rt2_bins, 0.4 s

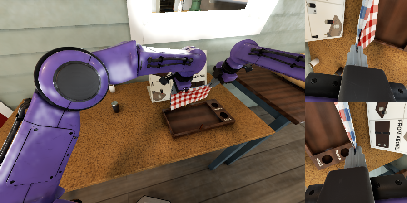R 676 -215 207, 33 15 -93, 86 37 36, 2. L 588 -19 206, 33 15 -93, -85 -37 -36, 2. Base. Camera 131 12 574, 70 12 -70, 17 -99 0

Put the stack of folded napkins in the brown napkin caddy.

0 128 127 128 128 128 129 254 128 127 128 128 128 128 254 128 128 128
